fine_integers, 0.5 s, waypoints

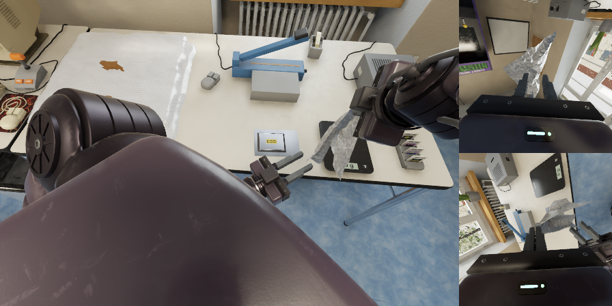R 464 104 1135, 52 34 -78, -68 -39 -62, 2. L 396 127 968, 96 -22 18, 23 97 -3, 28. Camera 96 51 1455, 32 38 -87, 77 -64 0
46374,10410,113488,-21857,12486,-3981,155,39631,12740,96832,1419,13891,-2137,2787

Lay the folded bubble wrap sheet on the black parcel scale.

46355,10436,113495,-21846,12490,-3977,0,40556,12506,97115,1361,13906,-2078,0
